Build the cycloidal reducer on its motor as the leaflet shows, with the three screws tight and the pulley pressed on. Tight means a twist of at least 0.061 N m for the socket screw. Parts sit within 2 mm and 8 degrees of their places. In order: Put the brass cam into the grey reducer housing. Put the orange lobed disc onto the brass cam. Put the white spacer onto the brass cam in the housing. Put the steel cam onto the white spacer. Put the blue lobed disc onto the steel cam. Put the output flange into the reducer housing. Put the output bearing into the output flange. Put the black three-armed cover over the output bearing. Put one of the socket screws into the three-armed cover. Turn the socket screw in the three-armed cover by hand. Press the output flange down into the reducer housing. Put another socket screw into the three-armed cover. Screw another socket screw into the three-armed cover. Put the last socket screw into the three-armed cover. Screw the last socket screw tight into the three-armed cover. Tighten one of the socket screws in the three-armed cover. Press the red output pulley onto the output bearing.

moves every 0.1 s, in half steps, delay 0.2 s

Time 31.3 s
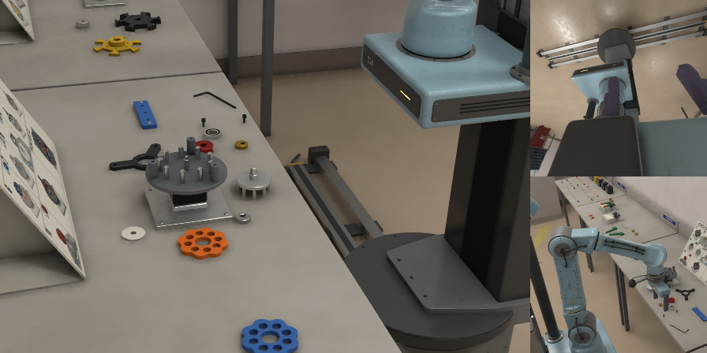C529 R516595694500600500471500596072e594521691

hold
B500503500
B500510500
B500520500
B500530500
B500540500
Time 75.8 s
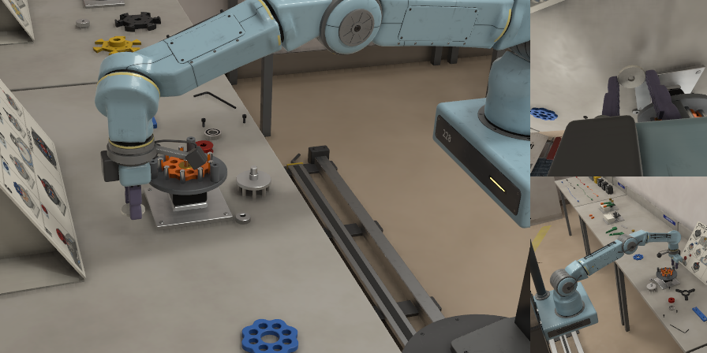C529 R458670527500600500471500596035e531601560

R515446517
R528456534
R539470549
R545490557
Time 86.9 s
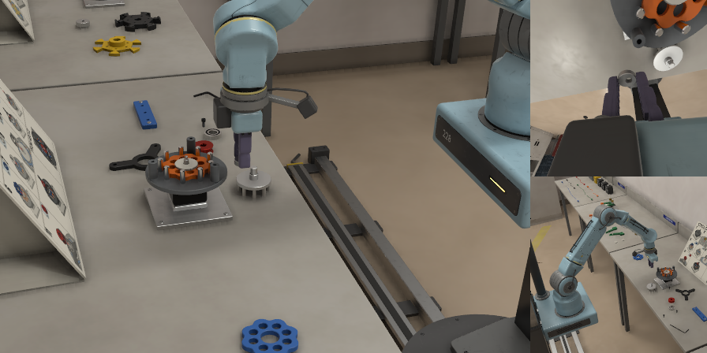C529 R494655541500600500475501597022e555555566

R436504528500492500500
R440506526500492500500
R459508515
R480514507
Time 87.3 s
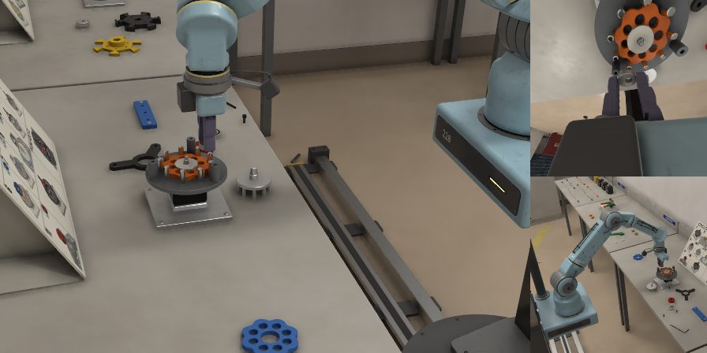C529 R482654547501600500469501595022e549560569

R490516503
R490516503500500502500
R490518503
R490516503
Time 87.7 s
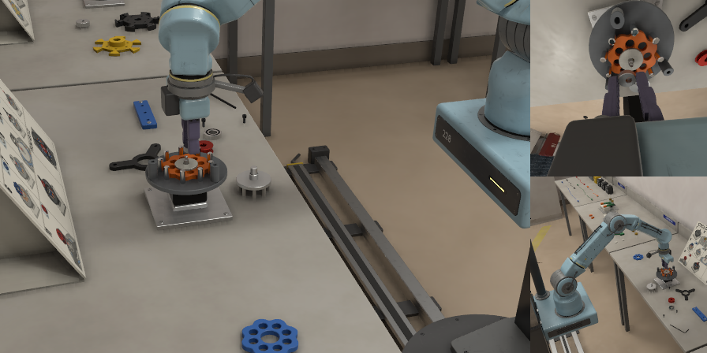C529 R477658549500600500468500595022e544565570

R494510504
hold
hold
hold
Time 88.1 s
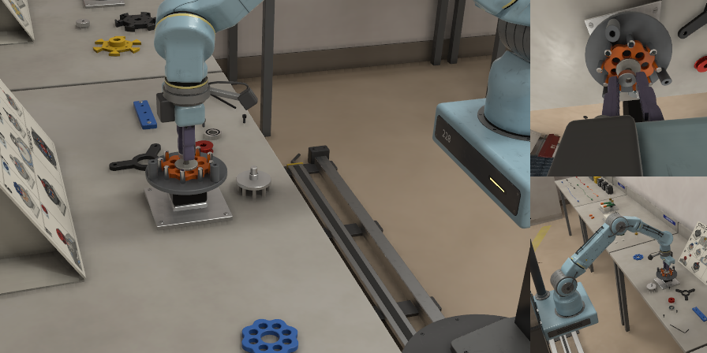C529 R475660550500600500468500595022e542567571

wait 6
R498502500
R498506500
R500506500
R500506500
R500504500
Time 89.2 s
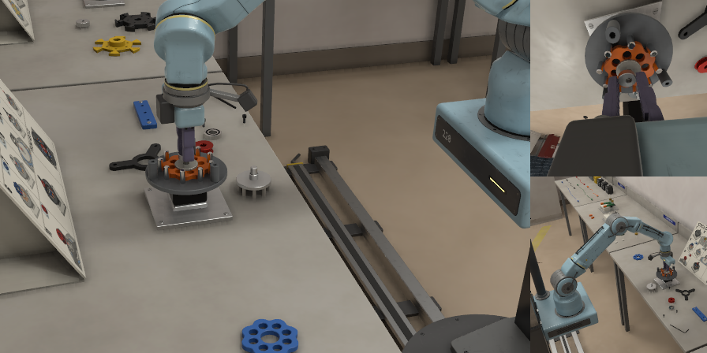C529 R475661550500600500468500595022e542567571

R500506500
R500506500
R500506500
R500506500
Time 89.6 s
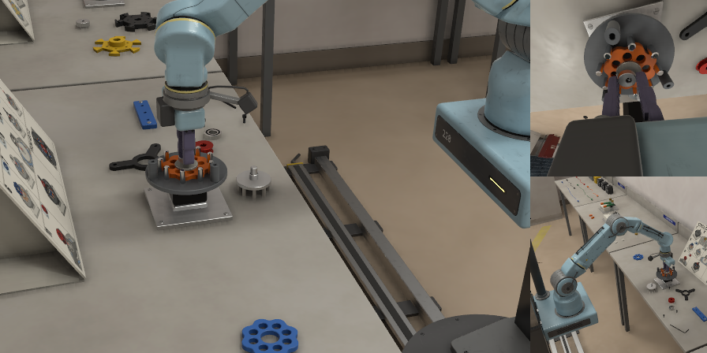C529 R475662550500600500468500595022e541568570

R500508500
R498506500
R498504500
hold
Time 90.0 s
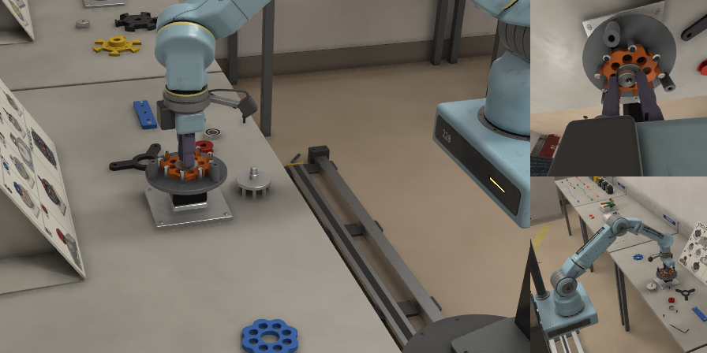C529 R475663550500600500468500595022e541568570

R500500500500500500500
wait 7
R498500500500500500515
R498500500500500500505
hold
hold
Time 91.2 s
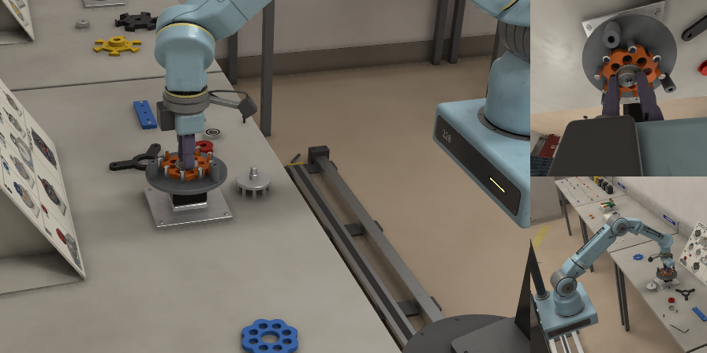C529 R475664550500600500468500595030e541569570

hold
R500500498
R502496498
R502490498
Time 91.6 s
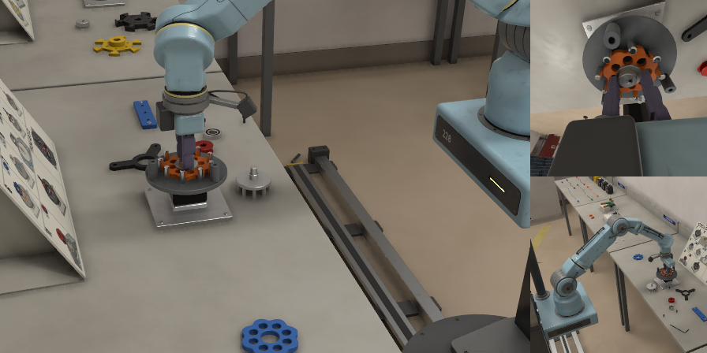C529 R475664550500600500468500595028e541569570

R500478500500500500505
R498462500
R500458502
R500476500
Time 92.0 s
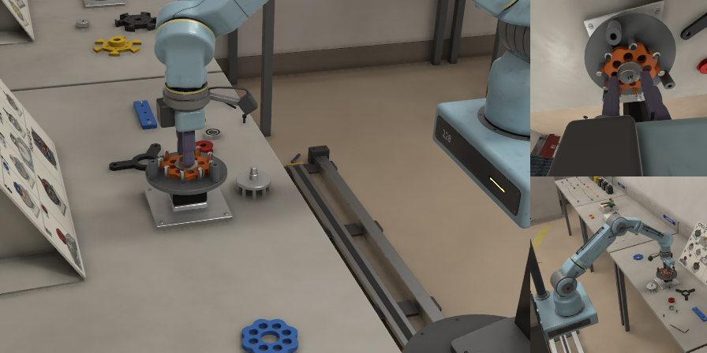C529 R475661549500600500468500595028e542568570

R500494500
hold
hold
hold
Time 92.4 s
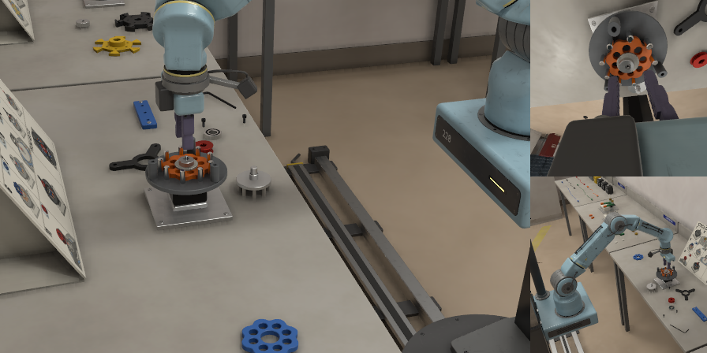C529 R475655549500600500468500595032e543565571

hold
R512498467500494500500
R526496434500488500500
R531496418500486500500
R529498424500486500500
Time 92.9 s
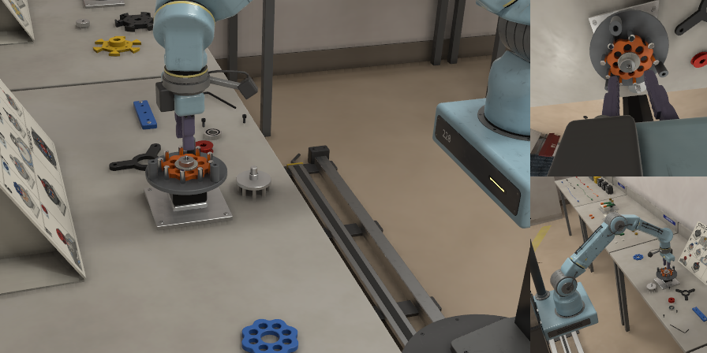C529 R476655547500600500467500594033e544565570

R529504422500484500500
R531510420500484500500
R531512420500484500500
R529512422500484500500
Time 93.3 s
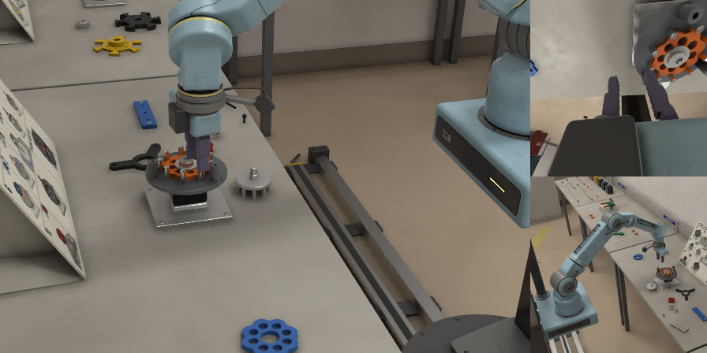C529 R483655530500600500456500590033e547566561

R531512420500482500500
R531514420500482500500
R533514420500484500500
R533512420500484500500
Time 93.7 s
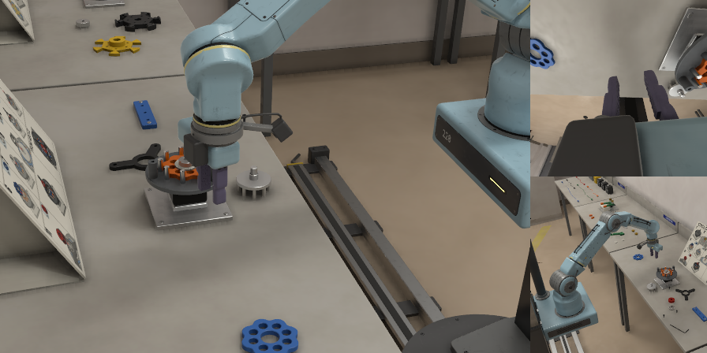C529 R489658512500600500445500584033e550570552

R535512422500484500500
R535512420498484500500
R535514420498484500500
R533516428500486500500
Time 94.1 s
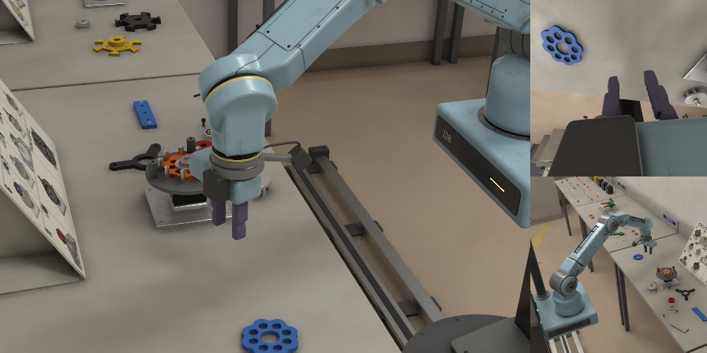C529 R496660494500600500435500576033e553577543

R526530443500492500500
R517546459
R512554469
R512552471
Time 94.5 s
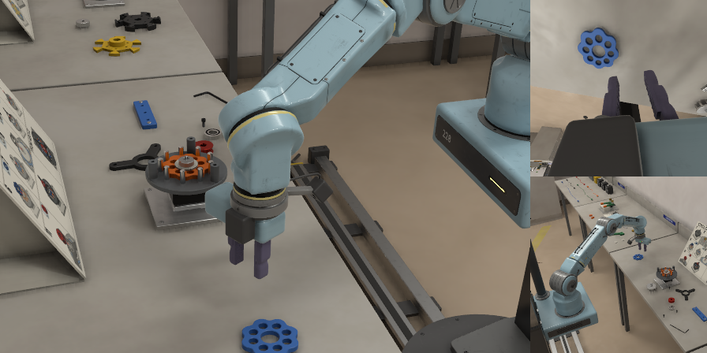C529 R504666478500600500428500569033e556589533

R509542483
R504532494
R502524500
R502522500
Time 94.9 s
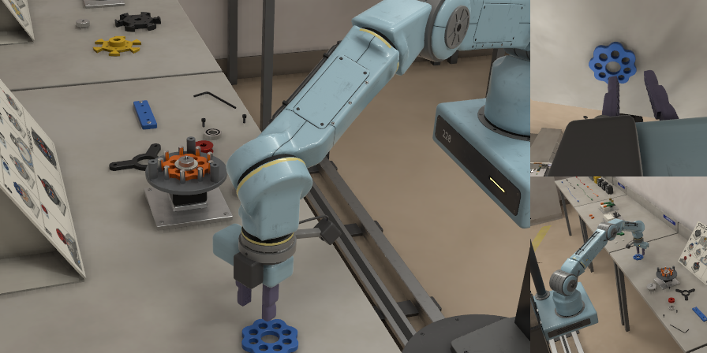C529 R506677473500600500428500569033e556596530

R500514500
R500504500
hold
hold
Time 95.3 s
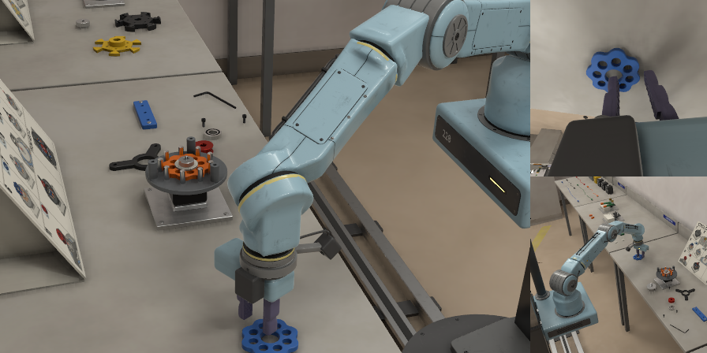C529 R506680473501600500428500569033e555598530

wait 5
R498502500
R498506500
R496510502
R498508500
R500506500
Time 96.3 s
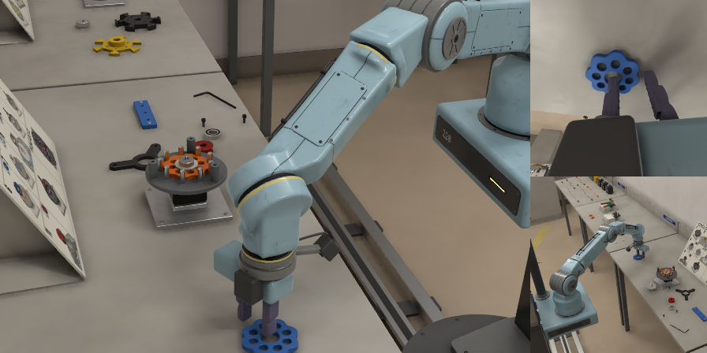C529 R506681473500600500428500569033e555598529

R500506500
R500506500
hold
hold
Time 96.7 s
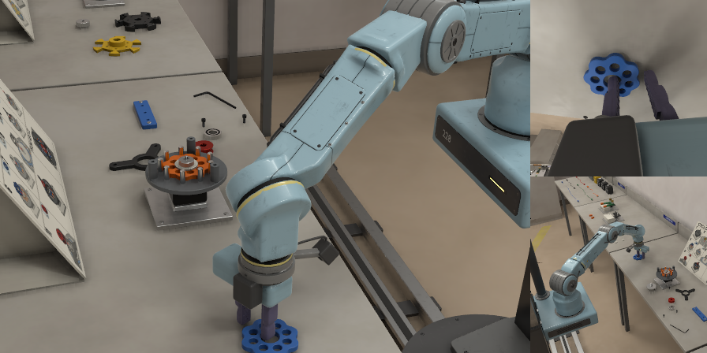C529 R505683473500600500428500569033e555600529

R500500500500498500488
hold
hold
hold
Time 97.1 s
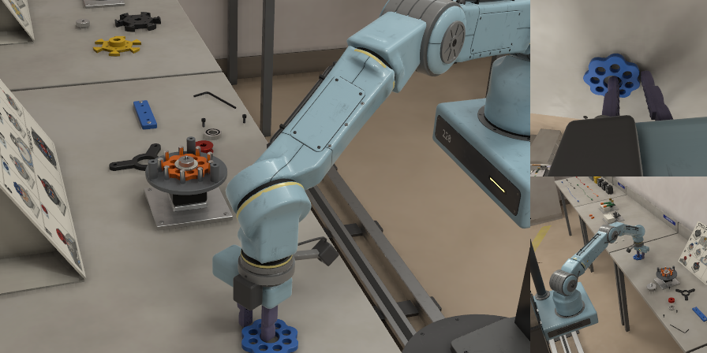C529 R505683473500600500427500569026e555600529

hold
R500500500500500500493
R500500500500500500504
hold
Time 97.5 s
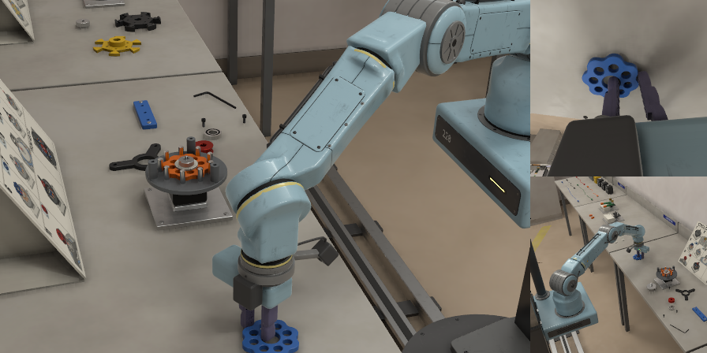C529 R505683473501600500427500569025e555600529

hold
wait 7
R500488500
R498476502
R495464512500502500500
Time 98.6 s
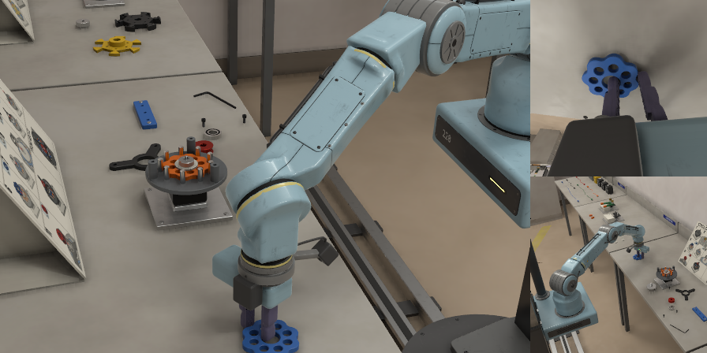C529 R505683473501600500427501569025e555599529

R490458525500504500500
R488454531500504500500
R486454535500504500500
R477462551
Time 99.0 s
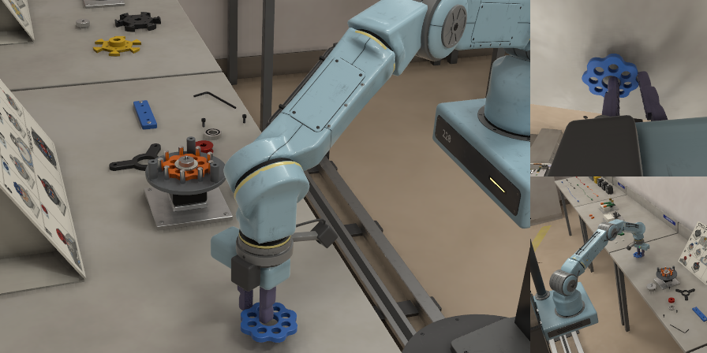C529 R504676476500600500428500570025e555594532

R470468568500502500500
R465472578
R465474576502502500500
R467472576502504500500
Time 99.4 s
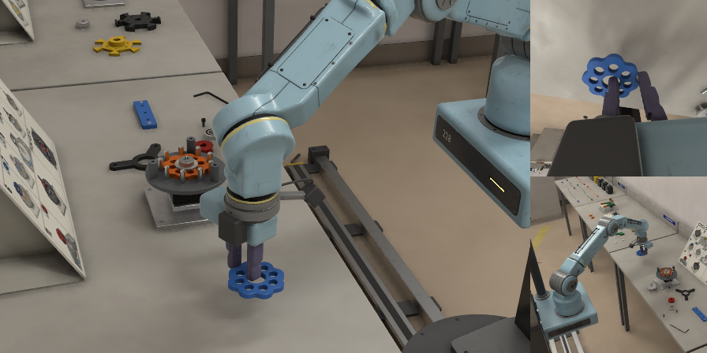C529 R499666489500600499430501572025e552580542

R469470576
R469468576500502500500
R469470576500504500500
R469470578
